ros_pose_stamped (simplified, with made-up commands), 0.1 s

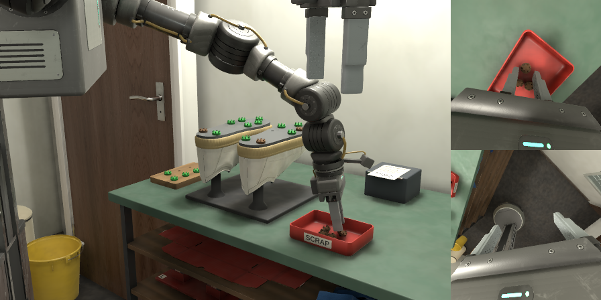R 437 -409 440, 0 0 -100, 0 -100 0, 110. L 637 69 41, 19 -7 -98, -44 -90 -2, 30. Camera 245 -949 508, 13 96 -26, 99 -13 -2
right_pose: {position: {x: 0.4371, y: -0.4087, z: 0.4401}, orientation: {x: -1.000, y: 0.000, z: 0.000, w: 0.000}}
right_gripper: {position: 0.1100}
left_pose: {position: {x: 0.6374, y: 0.0691, z: 0.0405}, orientation: {x: 0.969, y: -0.225, z: 0.098, w: 0.012}}
left_gripper: {position: 0.0298}

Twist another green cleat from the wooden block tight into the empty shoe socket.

right_pose: {position: {x: 0.4370, y: -0.4083, z: 0.4403}, orientation: {x: -1.000, y: 0.000, z: 0.000, w: 0.000}}
left_pose: {position: {x: 0.6374, y: 0.0691, z: 0.0409}, orientation: {x: 0.969, y: -0.224, z: 0.099, w: 0.012}}
left_gripper: {position: 0.0360}
